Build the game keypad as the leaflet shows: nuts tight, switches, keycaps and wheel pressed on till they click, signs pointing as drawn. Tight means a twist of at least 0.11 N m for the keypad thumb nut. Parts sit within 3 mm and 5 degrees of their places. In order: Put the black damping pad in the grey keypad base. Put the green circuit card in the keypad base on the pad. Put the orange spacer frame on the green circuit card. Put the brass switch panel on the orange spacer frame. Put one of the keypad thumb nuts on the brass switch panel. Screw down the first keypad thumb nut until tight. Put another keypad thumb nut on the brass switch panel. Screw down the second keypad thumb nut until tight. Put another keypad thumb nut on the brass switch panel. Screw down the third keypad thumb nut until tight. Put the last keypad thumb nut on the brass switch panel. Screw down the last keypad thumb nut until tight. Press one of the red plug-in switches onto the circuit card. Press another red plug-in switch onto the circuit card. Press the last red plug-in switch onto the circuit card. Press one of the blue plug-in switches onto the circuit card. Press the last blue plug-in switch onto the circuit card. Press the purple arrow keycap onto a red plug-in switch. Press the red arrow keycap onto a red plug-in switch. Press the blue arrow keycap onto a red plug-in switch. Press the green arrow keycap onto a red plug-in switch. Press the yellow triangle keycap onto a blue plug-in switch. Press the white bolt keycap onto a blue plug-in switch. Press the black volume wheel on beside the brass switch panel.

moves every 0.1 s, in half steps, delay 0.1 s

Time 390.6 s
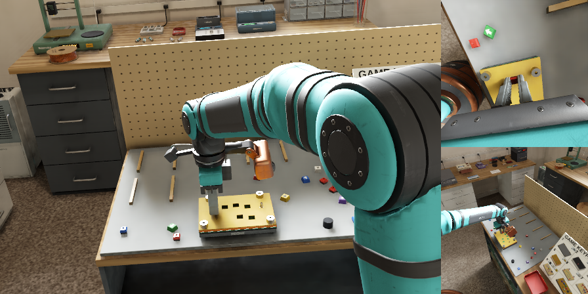C530 R490666458500600500495500600015

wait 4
R502498499
R502500499
hold
R502502499500500500515
R502500499500500500506
hold
hold
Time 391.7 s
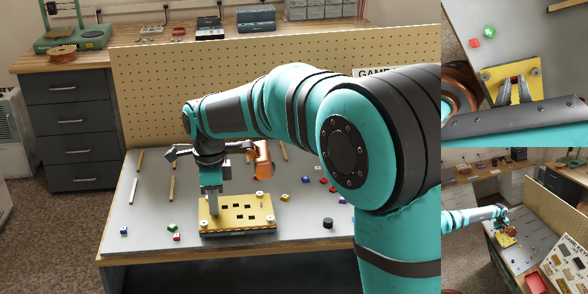C530 R490666458499600500495500600015

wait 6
R500496497
hold
hold
hold
hold
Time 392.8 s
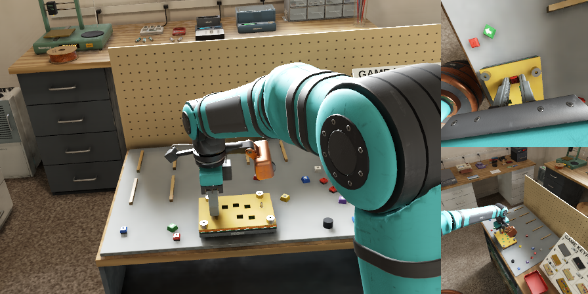C530 R490666458500600500495500600021

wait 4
R499496498
hold
hold
R502496499500500500493
R502496499
R502496499500500500494
hold
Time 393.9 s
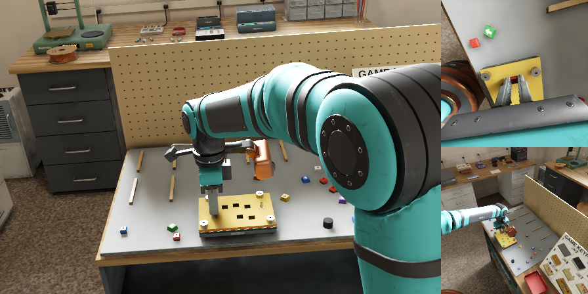C530 R490666458500600500495500600015

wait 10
R500500497
hold
R500502497
R502502499
R502504499
R502506499
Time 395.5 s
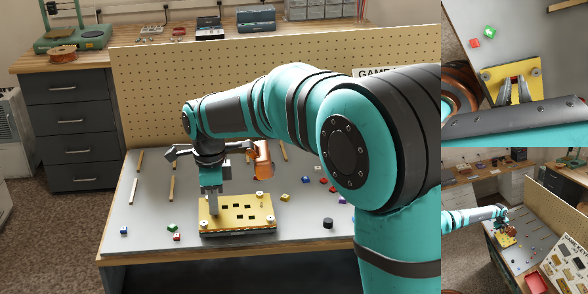C530 R490666458500600500495500600015

hold
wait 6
R502508499
R502512499
R502514499
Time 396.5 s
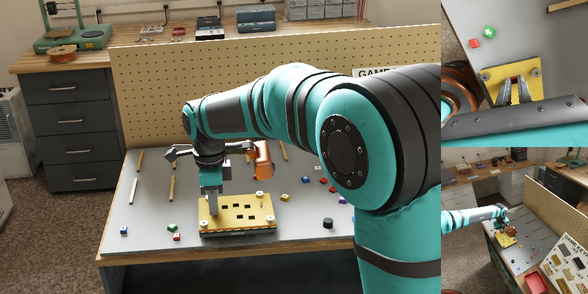C530 R490666458499600501495499600015

R502516499
hold
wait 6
R500510497500500500509
R500506497
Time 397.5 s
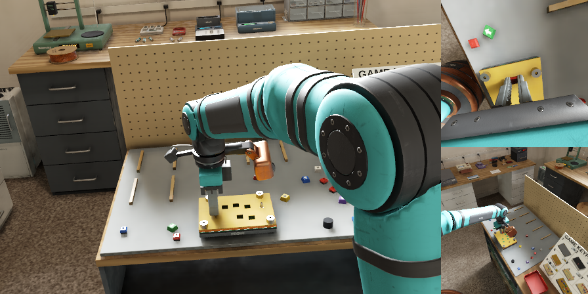C530 R490666458500600500495500600015

R500502497500500500509
R500498497500500500509
hold
R500498497500500500509
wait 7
R500496497
R502494499
hold
R500490497
hold
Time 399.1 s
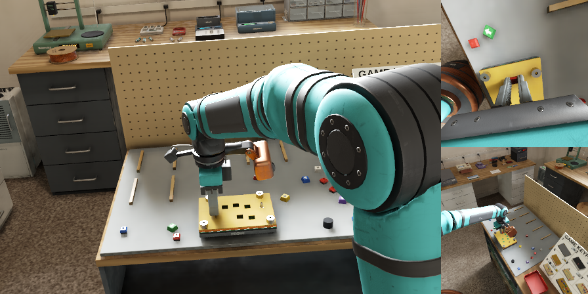C530 R490666458500600500495500600015

R500488497501500502509
R500490497501500502509
hold
R502496499500500500497
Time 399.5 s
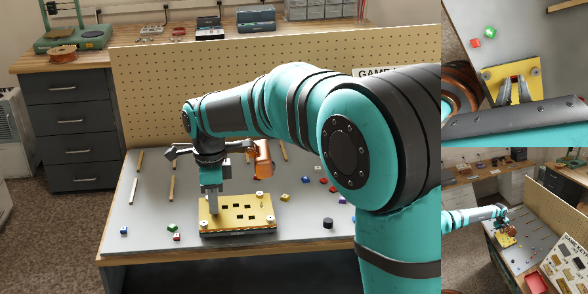C530 R490665458499600500495500600015

R502498499500500500509
R502498499500500500497
hold
hold
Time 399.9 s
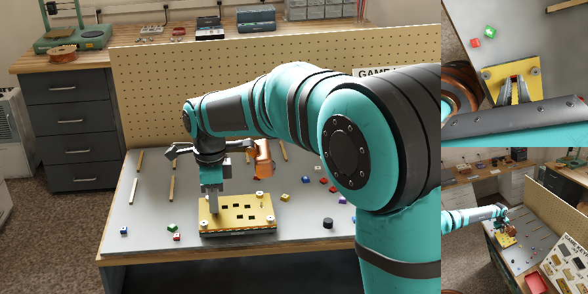C530 R490665458499600501495499600011

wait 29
R499500498500500500497
hold
hold
R500500497500500500497
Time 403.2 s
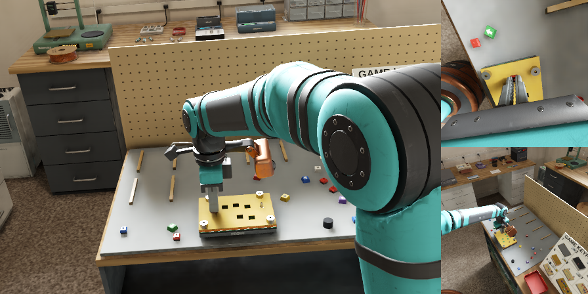C530 R490665458499600500495500600006

hold
R500500497500500500516
hold
hold
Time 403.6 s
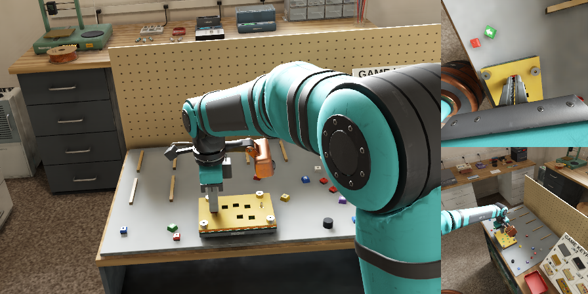C530 R490665458499600500495499600019

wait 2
R502500499
R502502499
R502504499
R499504498
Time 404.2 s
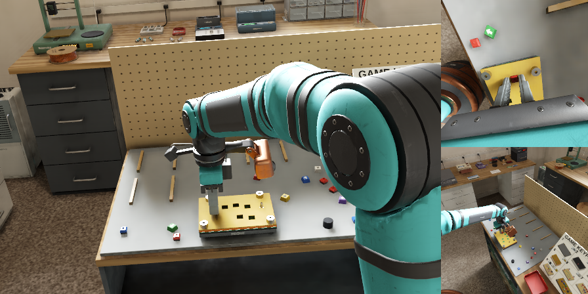C530 R490666458499600500495500600019

hold
R499500498500500500497
R502498499500500500509
R502498499
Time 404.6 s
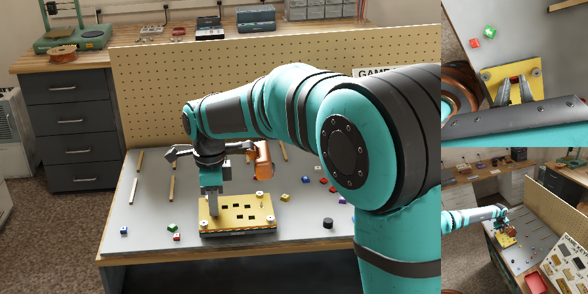C530 R490666458499600500495500600016

R500498497500500500497
hold
R500498497
hold
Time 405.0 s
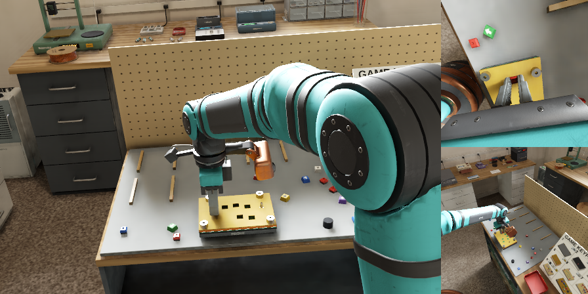C530 R490666458499600500495500600015

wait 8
R499496498
hold
R499494498
hold
R500492497
R500492497
hold
